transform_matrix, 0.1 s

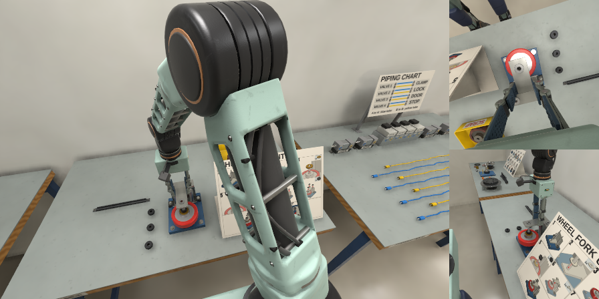R 440 180 158, 0 0 -100, 0 100 0, 39. Base. Camera 2 116 715, 73 -17 -66, -23 -97 0
matrix: -1.000 0.000 0.000 0.440 0.000 1.000 0.002 0.180 0.000 0.002 -1.000 0.158; gripper: 0.039
base: 0.000 0.000 0.000

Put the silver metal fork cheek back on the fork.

matrix: -1.000 0.001 0.000 0.440 0.001 1.000 0.002 0.180 0.000 0.002 -1.000 0.154; gripper: 0.028
